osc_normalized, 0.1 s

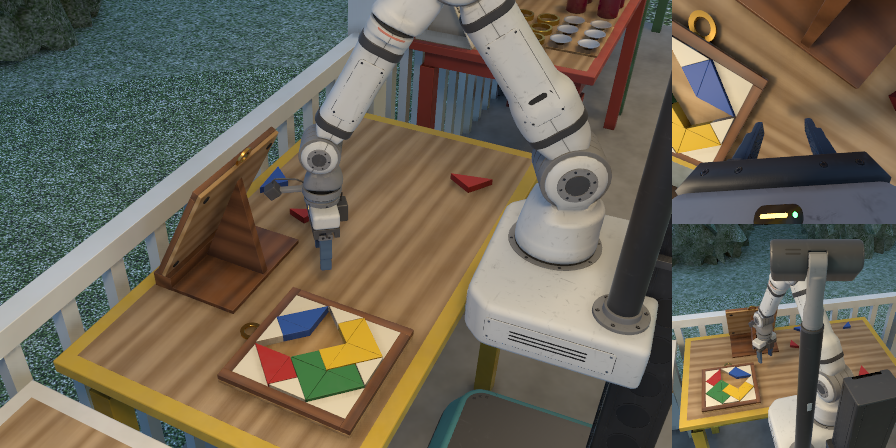R 451 159 78, 0 1 -100, 56 -83 -1, 58. Base. Camera -35 1140 960, 34 -73 -60, -91 -42 -1

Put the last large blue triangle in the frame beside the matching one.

[0.055, -0.111, -0.001, -0.006, -0.002, 0.106, -0.02, 0.000, 0.000, 0.000]
